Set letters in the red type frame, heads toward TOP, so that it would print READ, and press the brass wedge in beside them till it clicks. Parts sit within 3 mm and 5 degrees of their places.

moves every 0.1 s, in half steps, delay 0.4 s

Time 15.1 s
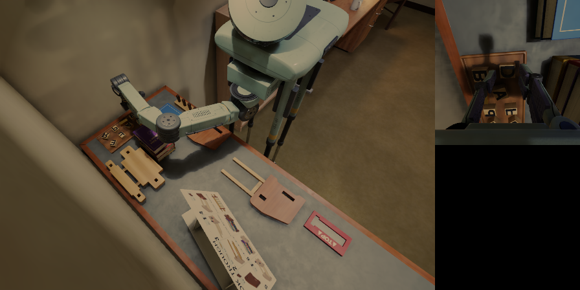C558 R386738442500600500570500429045e449677378

R500500500500500500476
R500500500
hold
hold
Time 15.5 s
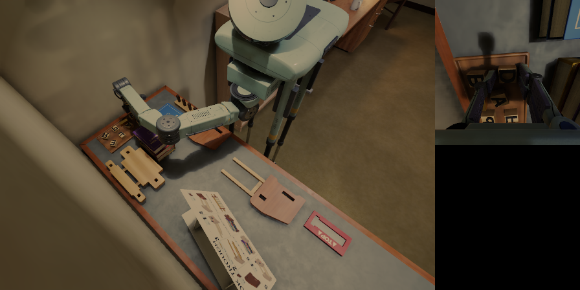C558 R386743442500600500570500429045e449679378

hold
hold
R500498500
R500486500
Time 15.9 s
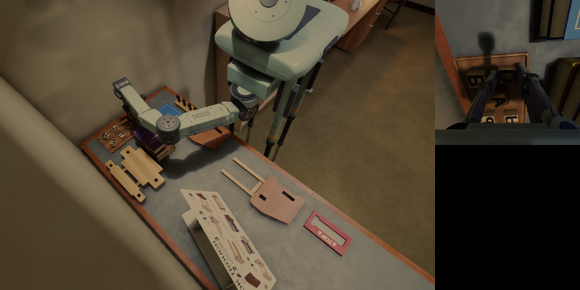C558 R386743442500600500570500429034e449679377

R500470500
R500452500
R500446500
R500464500
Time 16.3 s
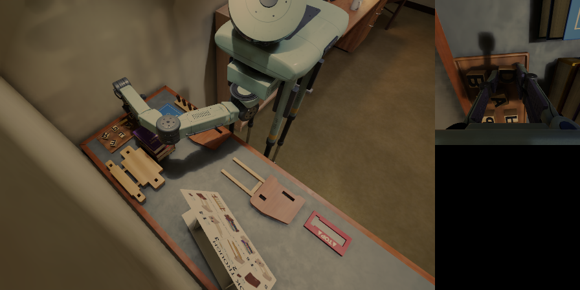C558 R386743442500600500570500429033e449679377

R500486500
hold
hold
R500484500
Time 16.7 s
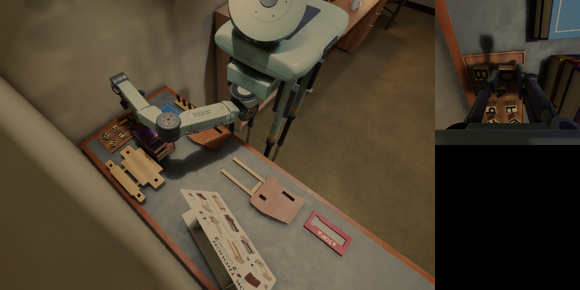C558 R386734442500600500570500429033e449674378

R500466500
R500446500
R504436496
R520434484500496500500
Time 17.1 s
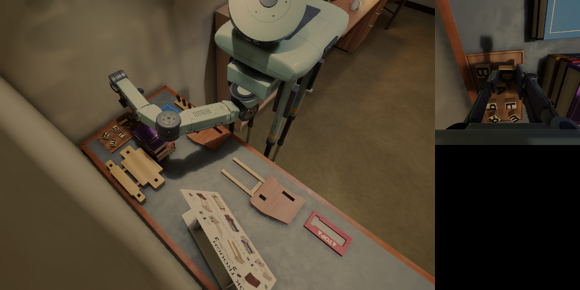C558 R386732442500600500570500429033e450674378

R540436465500490500500
R565446441500486500500
R587458421500482498500
R599478411500478498500
